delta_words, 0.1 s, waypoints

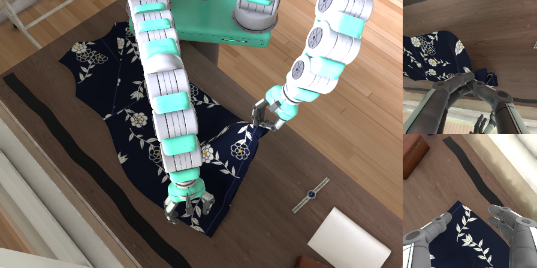R -15 927 192, 8 93 -36, -98 0 -21, 66, tips 0 -42 145, 12 41 147, -12 41 147. L 181 846 434, -34 94 -2, 55 19 -81, 0, tips 0 2 143, 12 0 146, -12 -1 144. Camera 1878, 1 91 42, 100 -2 0

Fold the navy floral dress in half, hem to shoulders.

R right 49 down 66 away 3 tipaway 0 open 1t500499500i500500500m500500500 L right 0 tipright 1t500483489i500516491m500512494
